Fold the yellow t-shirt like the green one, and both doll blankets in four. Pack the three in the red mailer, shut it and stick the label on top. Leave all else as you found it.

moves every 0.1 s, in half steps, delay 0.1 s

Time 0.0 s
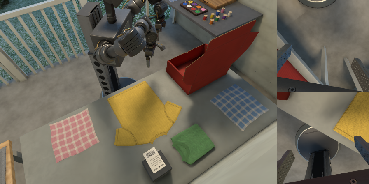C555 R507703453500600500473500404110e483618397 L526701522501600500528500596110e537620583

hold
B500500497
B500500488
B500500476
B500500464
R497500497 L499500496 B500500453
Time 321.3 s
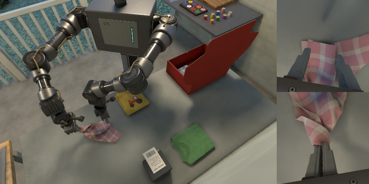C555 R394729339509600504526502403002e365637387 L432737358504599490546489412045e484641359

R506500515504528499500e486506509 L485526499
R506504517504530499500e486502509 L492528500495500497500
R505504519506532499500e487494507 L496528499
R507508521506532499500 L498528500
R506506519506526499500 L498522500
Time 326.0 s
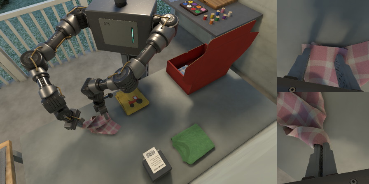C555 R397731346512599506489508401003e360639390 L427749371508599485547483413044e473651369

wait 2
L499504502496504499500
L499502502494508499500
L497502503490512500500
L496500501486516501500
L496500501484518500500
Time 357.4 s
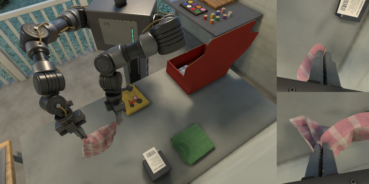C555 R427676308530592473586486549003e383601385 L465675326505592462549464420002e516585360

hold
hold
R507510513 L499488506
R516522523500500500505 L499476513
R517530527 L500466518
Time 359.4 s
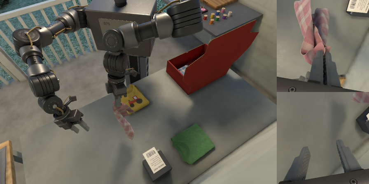C555 R419685320532593485595467500049e372608387 L464659339491595470540476411002e529574365

R479506523521532491500 L501490512508510506500
R483506524521530491500 L500490510508510506500
R489510525522530491500 L498490511505512505500
R494514528522528489504 L498492509505512505500
R497518530524528486500 L498492509505514503500
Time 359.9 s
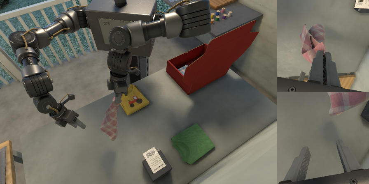C555 R415687326536593492588463469049e366611388 L464656342484596477532483407002e535575365

R499520529524528486500 L500492508505514503500
R501524529524530488500 L500492508505514503500
R503524530522530489497 L499492506505512503500
R505526532522528489500 L499494506507512503500
R505526530522528489500e474532510 L497494507505514503500
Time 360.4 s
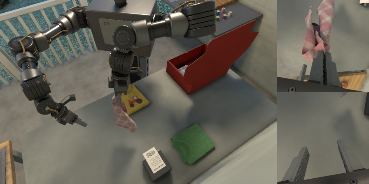C555 R415692333545589500572463441052e360619390 L464655344479596483522487403002e539575365

R507528529524528486500e476534512 L497494507505514503500
R507528529524528486500 L499494504505512503500
R508526527522528487500 L501496504505512503500
R508524525522530489500 L499498504505512503500e508500500
R507522523522528487500 L499500502505510503500
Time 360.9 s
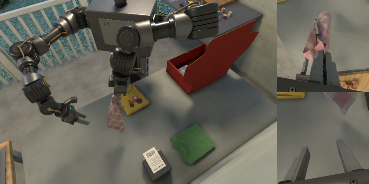C555 R417699340555583504551470419050e353628393 L464653345475596489511492401002e542577365

R507522521521528483500
R509520521518528481500
R508520519518530481500
R508518519518528479500
R508518519518528479500
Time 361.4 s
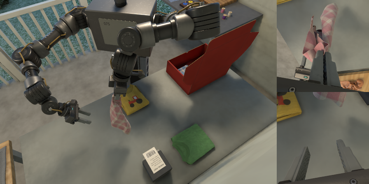C555 R419704345567574503525480405050e346640399 L464653345474596492508494401002e543577365

R510518516518528481500
R512518516518528481500
R512518516516528482500
R509518514516528482500
R509514510515524484500
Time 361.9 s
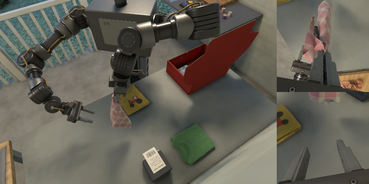C555 R421709349578562495499493400050e340653407 L464653345474596492508494401002e543577365

R506510507509518488500
R505504503504510493500
hold
hold
hold
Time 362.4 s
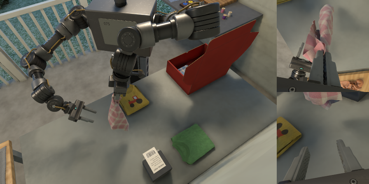C555 R422711350582557490488500401050e337660413 L464653345474596492508494401002e543577365

hold
hold
hold
hold
hold
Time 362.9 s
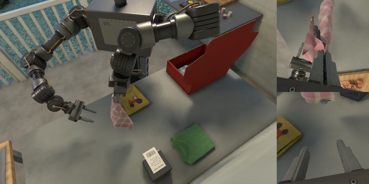C555 R422711350582557490488500401050e337660413 L464653345474596492508494401002e543577365

hold
hold
hold
hold
hold
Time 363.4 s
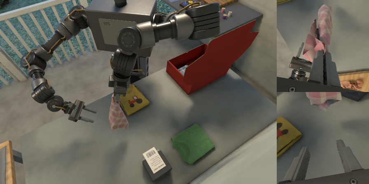C555 R422711350582557490488500401050e337660412 L464653345474596492508494401002e543577365

hold
hold
hold
hold
hold
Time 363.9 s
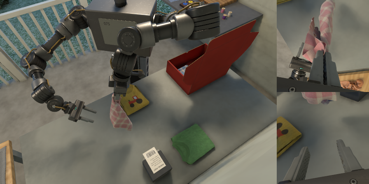C555 R422711350582557490488500401050e337660412 L464653345474596492508494401002e543577365

hold
hold
hold
hold
hold
